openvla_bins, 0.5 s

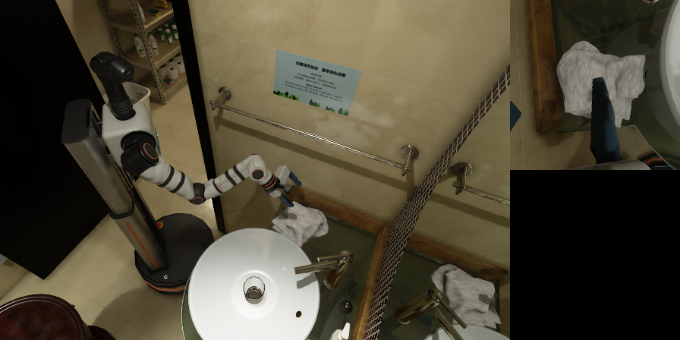R 140 131 1140, 64 63 44, -38 76 -53, 96. Camera 1180, 0 -64 -77

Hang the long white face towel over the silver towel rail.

132 134 144 113 130 126 255
